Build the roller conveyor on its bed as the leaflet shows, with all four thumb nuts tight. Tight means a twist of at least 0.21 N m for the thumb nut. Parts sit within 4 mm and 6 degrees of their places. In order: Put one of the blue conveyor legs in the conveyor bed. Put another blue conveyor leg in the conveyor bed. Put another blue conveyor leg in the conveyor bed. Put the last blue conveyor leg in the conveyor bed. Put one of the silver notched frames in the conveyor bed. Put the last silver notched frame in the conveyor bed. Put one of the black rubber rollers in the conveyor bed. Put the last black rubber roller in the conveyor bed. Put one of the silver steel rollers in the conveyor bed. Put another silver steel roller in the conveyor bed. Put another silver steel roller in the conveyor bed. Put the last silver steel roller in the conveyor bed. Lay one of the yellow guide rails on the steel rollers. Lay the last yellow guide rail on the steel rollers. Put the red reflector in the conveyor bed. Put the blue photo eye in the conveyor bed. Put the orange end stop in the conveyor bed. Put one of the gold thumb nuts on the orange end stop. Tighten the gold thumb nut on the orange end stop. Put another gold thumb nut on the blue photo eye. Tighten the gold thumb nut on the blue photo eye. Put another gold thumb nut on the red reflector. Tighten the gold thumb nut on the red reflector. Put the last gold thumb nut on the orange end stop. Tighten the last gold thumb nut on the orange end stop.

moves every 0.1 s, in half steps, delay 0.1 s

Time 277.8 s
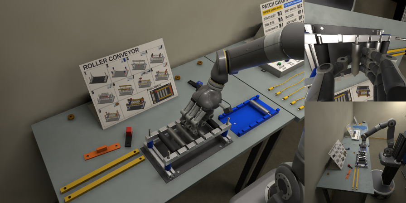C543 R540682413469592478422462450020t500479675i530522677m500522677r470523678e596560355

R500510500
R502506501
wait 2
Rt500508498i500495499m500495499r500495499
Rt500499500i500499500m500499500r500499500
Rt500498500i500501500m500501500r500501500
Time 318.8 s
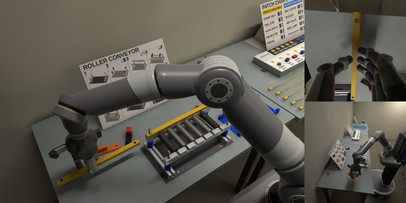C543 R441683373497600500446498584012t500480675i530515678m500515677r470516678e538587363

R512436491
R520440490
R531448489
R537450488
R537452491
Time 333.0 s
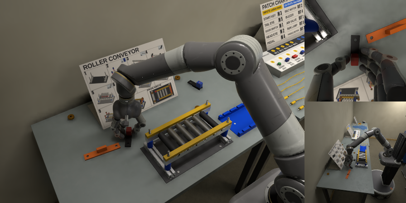C543 R472699424496600499400496502026t500474676i530523678m500523678r470523678e554586385

Rt500505500i500495500m500495500r500495500
Rt500505500i500495500m500495500r500495500
Rt500499500i500495500m500499500r500495500
Rt500499500i500495500r500495500
Ri500495500r500495500
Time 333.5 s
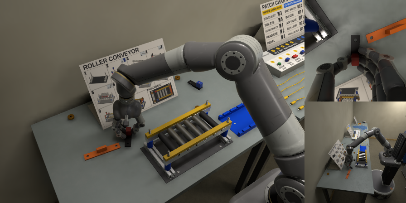C543 R472699424496600499400496502020t500477676i530516678m500520679r470516678e554586385

Ri500495500r500495500
Ri500495500r500495500
Ri500495500r500495500
Rt500505498i500499499m500496498r500498499
R500494500t500512496i500496498m500493498r500496498
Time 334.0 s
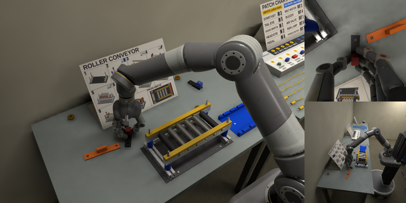C543 R472699424496600499400496502020t500476676i530509678m500520679r470509678e554586385

R498488499t500518492i500494496m500489496r500494496
R498480499t500518493i500493497m500488496r500493497
R498478499m500485495
R498476499t500513495m500482494
R501478498i500498500m500480493
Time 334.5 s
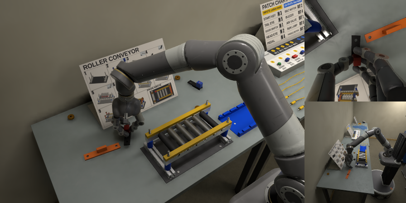C543 R471695424496600499400496502016t500484674i530502674m500523680r470501674e555585384

R500486500r500499500
Rt500512496
R500500500
hold
R501494498i500499499m500478492r500499499
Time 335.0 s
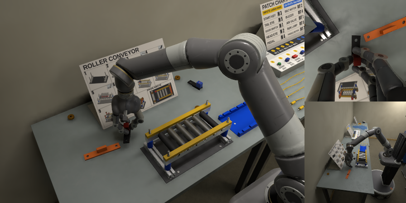C543 R471693423496600499400496502016t500484674i530501674m500523680r470500674e556584383

R502472501
R502446501
R502434501
R501434498
R501436498
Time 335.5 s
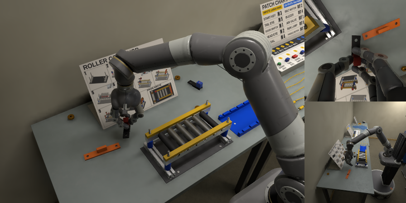C543 R472681424496600499400496502016t500484675i530500674m500523680r470500673e559580380

R504438498500502500500
R519454492499514502500
R533470487499528504500
R541476484499534504500
R541476484500534503500
